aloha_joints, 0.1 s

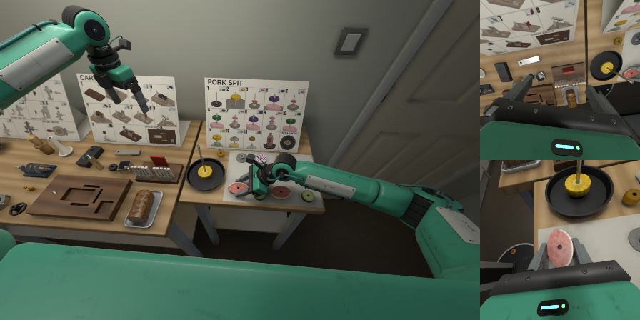R joints 52 34 -80 109 -105 47 -27, 467 39 19, -2 71 -71, 100 3 0, 51. L joints 91 60 -77 94 91 -104 15, 600 403 282, 0 0 -100, -33 -94 0, 110. Torso joints 699. Base. Head 5 52. Camera 131 7 623, 62 5 -79, 8 -100 0
[1.585, 1.047, -1.347, 1.637, 1.594, -1.807, 0.256, 1.00, 0.899, 0.590, -1.393, 1.901, -1.837, 0.815, -0.464, 0.46, 0.699, 0.000, 0.000, 0.000, 0.079, 0.901]

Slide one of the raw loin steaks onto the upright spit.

[1.588, 1.047, -1.346, 1.637, 1.596, -1.810, 0.256, 1.00, 0.941, 0.595, -1.389, 1.937, -1.827, 0.838, -0.420, 0.42, 0.697, 0.000, 0.000, 0.000, 0.079, 0.901]
